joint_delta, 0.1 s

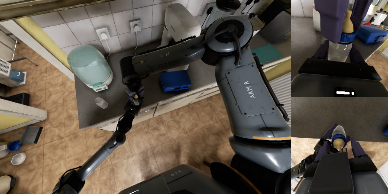R joints 106 13 -117 97 -65 12 158, 469 -47 121, 0 0 -100, 26 -97 0, 70. L joints 15 27 -67 103 22 -12 -155, 481 -55 54, 77 -63 -14, -63 -77 0, 65. Torso joints 665. Base. Camera 214 -19 703, 36 -13 -92, -33 -94 0

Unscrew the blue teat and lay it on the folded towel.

R495500498498503496499500 L501499500497499501501467 B500500500
